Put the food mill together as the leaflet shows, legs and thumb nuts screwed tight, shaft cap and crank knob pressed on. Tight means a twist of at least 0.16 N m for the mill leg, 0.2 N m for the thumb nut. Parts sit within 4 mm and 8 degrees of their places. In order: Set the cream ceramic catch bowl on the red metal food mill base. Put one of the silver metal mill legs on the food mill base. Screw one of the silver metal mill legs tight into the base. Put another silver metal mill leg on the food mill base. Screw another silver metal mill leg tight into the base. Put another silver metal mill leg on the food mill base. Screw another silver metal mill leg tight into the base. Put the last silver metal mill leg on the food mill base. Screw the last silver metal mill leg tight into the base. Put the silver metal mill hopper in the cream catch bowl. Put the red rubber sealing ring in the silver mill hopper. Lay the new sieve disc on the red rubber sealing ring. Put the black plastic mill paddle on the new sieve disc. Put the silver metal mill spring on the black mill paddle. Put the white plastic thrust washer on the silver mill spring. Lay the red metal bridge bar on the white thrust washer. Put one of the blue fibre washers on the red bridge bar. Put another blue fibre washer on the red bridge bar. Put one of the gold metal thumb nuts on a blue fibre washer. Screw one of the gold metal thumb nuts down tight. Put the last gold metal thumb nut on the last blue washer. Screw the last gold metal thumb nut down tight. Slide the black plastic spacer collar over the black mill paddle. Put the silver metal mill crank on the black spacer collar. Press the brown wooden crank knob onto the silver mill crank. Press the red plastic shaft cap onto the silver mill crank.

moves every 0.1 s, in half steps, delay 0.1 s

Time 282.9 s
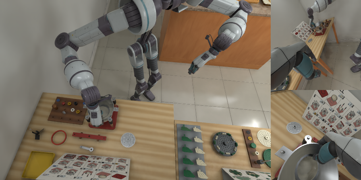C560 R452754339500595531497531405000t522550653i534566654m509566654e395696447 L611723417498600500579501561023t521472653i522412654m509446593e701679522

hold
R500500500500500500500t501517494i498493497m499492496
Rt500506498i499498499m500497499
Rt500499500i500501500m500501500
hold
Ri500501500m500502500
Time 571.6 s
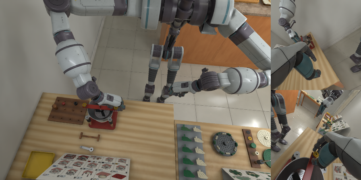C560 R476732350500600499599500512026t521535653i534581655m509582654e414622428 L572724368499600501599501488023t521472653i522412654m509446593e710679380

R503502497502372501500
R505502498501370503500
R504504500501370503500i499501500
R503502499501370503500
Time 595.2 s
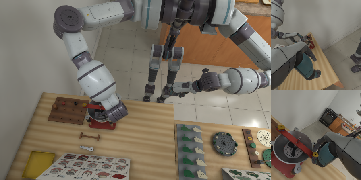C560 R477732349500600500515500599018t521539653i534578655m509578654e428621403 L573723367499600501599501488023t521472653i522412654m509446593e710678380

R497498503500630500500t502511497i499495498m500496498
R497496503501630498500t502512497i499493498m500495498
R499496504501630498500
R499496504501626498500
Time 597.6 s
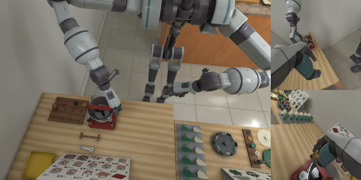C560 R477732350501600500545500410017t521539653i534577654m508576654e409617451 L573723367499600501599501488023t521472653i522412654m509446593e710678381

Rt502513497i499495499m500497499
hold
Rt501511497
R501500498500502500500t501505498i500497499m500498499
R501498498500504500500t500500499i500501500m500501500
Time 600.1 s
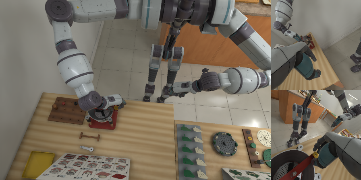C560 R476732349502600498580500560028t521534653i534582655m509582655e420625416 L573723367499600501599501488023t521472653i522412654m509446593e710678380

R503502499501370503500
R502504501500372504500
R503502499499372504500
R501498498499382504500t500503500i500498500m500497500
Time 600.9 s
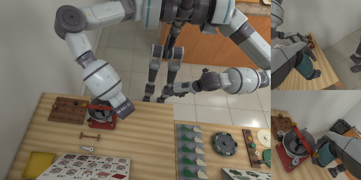C560 R477732349501600500464500593020t521538654i534579655m509578655e434618397 L573723368499600501599501488023t521472653i522412654m509446593e710678381

R496500500499624502500t502510497i499497499m499496498
R496500500502628501500t502515496i499494498m499493497e453510559
R495500502501630498500e451498571
R495498502500630500500i499494498m500492497
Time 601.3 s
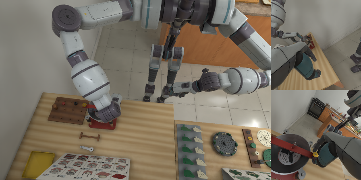C560 R477732349500600500544500590017t520539653i533577654m509578654e426620407 L573723367499600501599501488023t521472653i522412654m509446593e710678381

R497498503500630500500
R497498503501630498500
R497498503499628497500e440514631
R499496502498622499500
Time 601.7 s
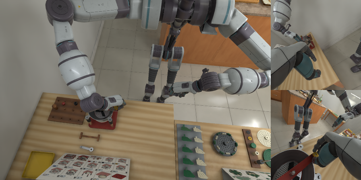C560 R476732349499600501597501522017t520539653i533577654m509578654e414622429 L573723367499600501599502488023t521472653i522412654m509446593e710678380

R501496503498608499500
R502496501498594499500e483476577
R503498499496584499500
R503498499498570499500
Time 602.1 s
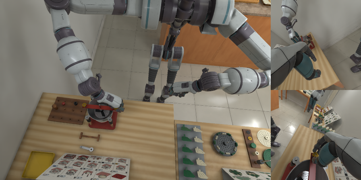C560 R476732350500600501588501453017t520539653i533577654m509577654e410617444 L573723368499600501599501488023t521472653i522412654m509446593e710678381

R504498500498554499500
R504498500497544501500
R503498499497540501500
R503498499500540500500
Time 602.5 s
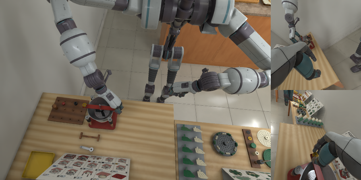C560 R477732350500600500565500424017t521539653i533577654m509577654e420596436 L573723368499600501599501488023t521472653i522412654m509446593e710678380

R503498499500540500500e603390405
R500498500499532502500
hold
hold
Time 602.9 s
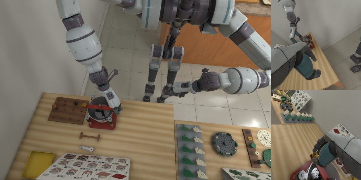C560 R477732350501600500545499411017t520539653i533576654m509577654e435581422 L573723367499600501599501488023t521472653i522412654m509446593e710678380

Rt504514496i500496499m499494498
hold
R501500498t503509498i500498500m500496499
Rt502508498
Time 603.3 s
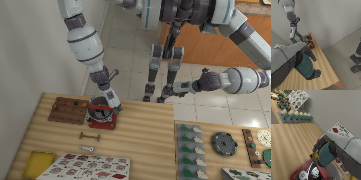C560 R477732350500600500545499411016t521540653i534577654m508576654e435581422 L573723368499600501599501488023t521472653i522412654m509446593e710678380

R503500499500502500500t501504499i499498499m500499499
R503502499500504500500t500501500i500500499m499500500
R503502499500494500500t500500499i500501500m500501500
R503500499500476500500t500500499
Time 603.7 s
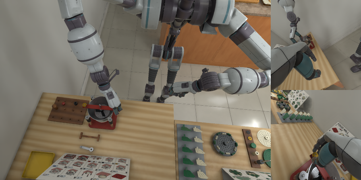C560 R477732349500600499544499410018t521538653i534577654m508576654e436581421 L573723368499600501599501488023t521472653i522412654m509446593e710678381

R501500498500462500500i500502500m500502500
R497500501500458500500t501501500i500502500m500502500e397614595
R496498500501458498500t501500500i500503500m500504500e411618586
R498498499501456498500t500499500i500502500e435604563
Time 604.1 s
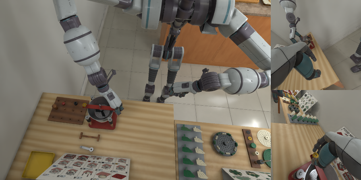C560 R477732350499600500564500423023t521536653i534580654m508579654e418599437 L573723368499600501599501488023t521472653i522412654m509446593e710677381

R501502498501446498500e447608542
R501500496498430499500m500501500
R499496497499420497500t500499500i500501500m500501500e478588496
R495498502501406498500
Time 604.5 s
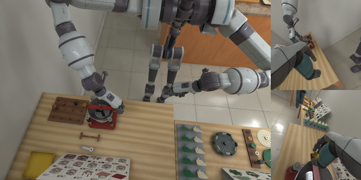C560 R477732349499600499590500456026t521535653i534581654m509581654e410619441 L573723367499600501599501488023t521472653i522412654m509446593e710678380

R498498499501392498500e523520412
R501504498501380498500
R504502495503374499500e557488370
R502500494502372501500m501500500
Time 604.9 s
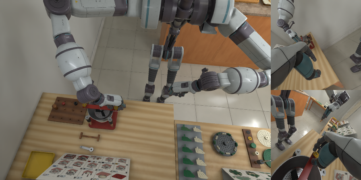C560 R476732350501600498596500528027t521534653i534582654m509582654e417622423 L573724368499600501599501488023t521472653i522412654m509446593e710678380

R503500497501370503500
R502504501501370503500
R504500500501370503500
R504500500501372503500
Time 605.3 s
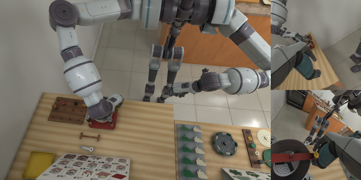C560 R476732349502600499538501592027t521534653i534582654m509582654e429618403 L573723368499600501599501488023t521472653i522412654m509446593e710678381

R504500500501372503500
R503500499499396504500t500503500i500498500m500497500
R501500498499440504500t500504500i500497500m500495500e517490483
R498500499500506504500t500504500
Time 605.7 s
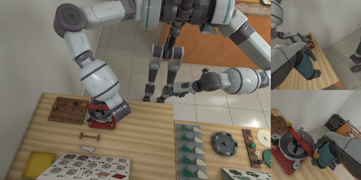C560 R477732349501600499463501593025t521535653i534581654m510581654e436615396 L573723367499600501599501488023t521472653i522412654m509446593e710678381

R497500501501570503500t500504500i500497500m499500500
R496500499502612501500t500499500i500497501
R496500500500626500500t501502499i499500500m500498499
R495500502500630500500t501507498i499499499m500494498
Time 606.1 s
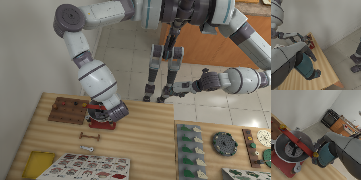C560 R477732349500600500511500599021t521537653i534578655m509580655e430619401 L573723367499600501599501488023t521472653i522412654m509446593e710678381

R497498503500630500500t501513497i499496498m500492498
R499498502501630498500m499491497
R499498502501630498500
R499498502499628497500t501511497i499496499m500491497
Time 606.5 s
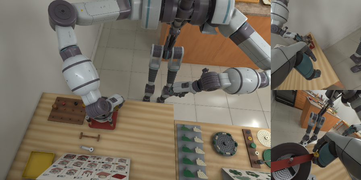C560 R476733349499600500584501555016t521540652i534577654m509578654e418623420 L573723368499600501599501488023t521472653i522412654m509446593e710678381

R501498503499622497500e446512627
R502496501499614497500
R503496499499600497500
R503496499496586499500e485480571
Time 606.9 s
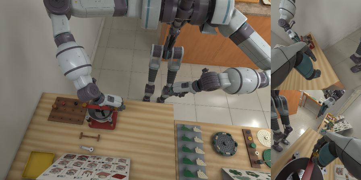C560 R476733350499600501597501477016t521541653i533577654m509578655e410624441 L573723368499600501599501488023t521472653i522412654m509446593e710678380

R503498499497576501500
R503498499498558499500
R503498497498540499500
R501498498498530499500
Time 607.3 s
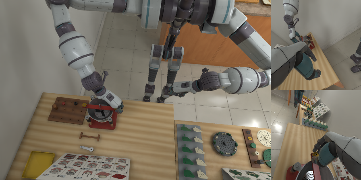C560 R477733350500600500576500435016t522540653i533576654m509577655e411614445 L573723368499600501599501488023t521472653i522412654m509446593e710678381

R501498498499526502500e532426467
R503500499499526502500
R503500497500526500500
R503500499500526500500
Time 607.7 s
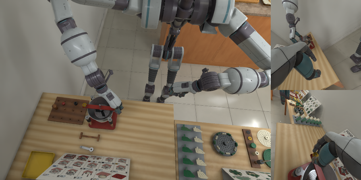C560 R477733350500600500562500422016t522540653i533576654m509577654e420597436 L573723368499600501599501488023t521472653i522412654m509446593e710677381

R501500498500526500500e605390401
R501500498501526503500e605408406
R501500498501522503500e574444436
hold
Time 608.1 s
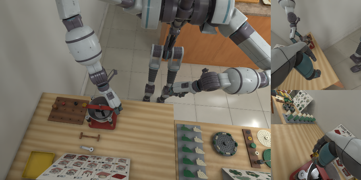C560 R477732350501600500547500412016t521539653i533576653m509577654e437580420 L573724368499600501599501488023t521472653i522412654m509446593e710678380

hold
hold
Rt501511497i500499500m499495498
Rt500507498i500500501m500497499
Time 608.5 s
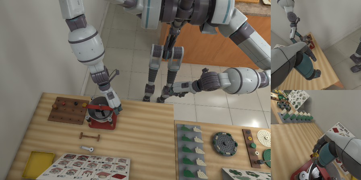C560 R477732350501600500545500411016t521539653i533576653m509577654e439579418 L573723368499600501599501488023t521472653i522412654m509446593e710678381

R501500498500502500500t500502500i500499500m500499500
Rt500499500i500500499m501500500
R501500498500494500500m500501500
R501500498500480500500i500501500
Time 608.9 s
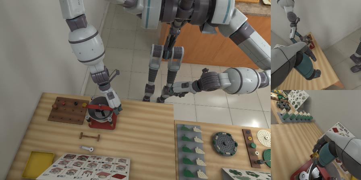C560 R478732349501600500544500410019t521537653i533576653m509577655e438579419 L573723368499600501599501488023t521472653i522412654m509446593e710678381

R500500500500472500500t500500499i500502501m500502500
R497500501498472499500t500499499i500504500m500503499
R496500500498472499500i500502500m500503500
R498500499500470500500t500499500i500500499e415618587
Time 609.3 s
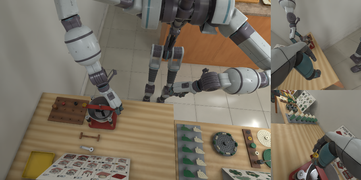C560 R477732349500600499559500419023t521535653i533579654m509580654e421595434 L573723368499600501599501488023t521472653i522412654m509446593e710678381

R498500499501470498500i500499500e435606569
R501498498501472498500i500500501m500501500
R501494498499468497500i500502501
R501504503500452500500m500501500
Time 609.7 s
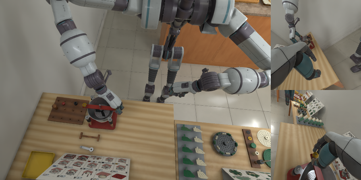C560 R477731349500600499574500433025t521534653i533579654m509581655e411614445 L573723367499600501599501488023t521472653i522412654m509446593e710677381

R497504501501436498500
R497496497501426498500i500501500
R499500497501414498500t500499501e516514431
R503500497500398500500
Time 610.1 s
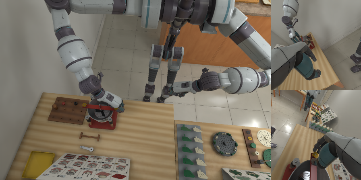C560 R476732350500600500596500472026t521534653i533581654m509582655e410625440 L573723368499600501599501488023t521472653i522412654m509446593e710677381

R503500497500384500500i500501500
R503500497500376500500
R503502497502374501500
R503502497502372501500
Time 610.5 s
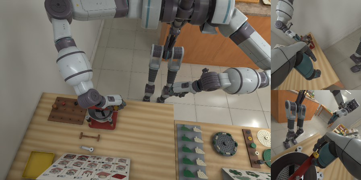C560 R476732350501600498587500549028t521533654i533582654m509582655e418624418 L573723367499600501599501488023t521472653i522412654m509446593e710677381

R504502495501372503500e571476388
R505502498501370503500
R505500498500370504500
R505498498499372504500
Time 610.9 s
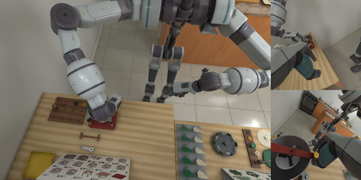C560 R476733349502600499517500599028t521533654i533582654m509582655e430620401 L573724367499600501599501488023t521472653i522412654m509446593e710678380

R503498497499398504500t500505500i500498501m500496500
R503500499499442504500t500507500i500496501m500494500
R498500499499504504500i500495500
R497500501500568504500t500503499i500497499m500498499
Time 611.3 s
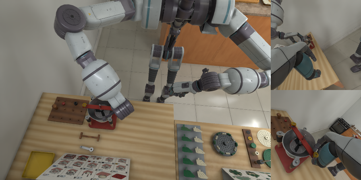C560 R477732349501600500460501592020t521538654i533580655m509578655e435617396 L573723368499600501599501488023t521472653i522412654m509446593e710678381

R496500500501612503500t501507498i500497499m500497499
R496500500502628501500t502511497i499496499m499496498
R496500500500630500500t503512497m499495498
R495498502500630500500t503512497i499495499
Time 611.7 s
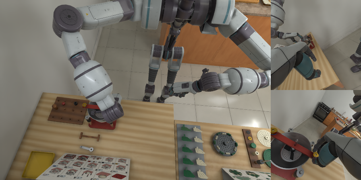C560 R477732349500600500532500595017t520540653i533578655m509577654e427621405 L573723367499600501599501488023t521472653i522412654m509446593e710678381

R497498503500630500500t503512497i499494498m500494498
R499498502501630498500m500495498e435514617
R499498502499628497500t502510497
R499498502499624497500i500495499
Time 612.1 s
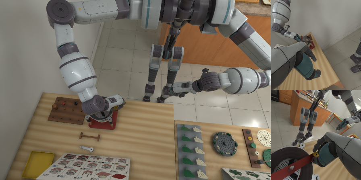C560 R476733349499600501594501535016t521540653i533578655m509577654e415624426 L573723368499600501599501488023t521472653i522412654m509446593e710678381

R501496503498614499500t501509498m500496499
R504496501498596499500
R504496500498582499500e484486569
R503498499498574499500t502508498i499496499
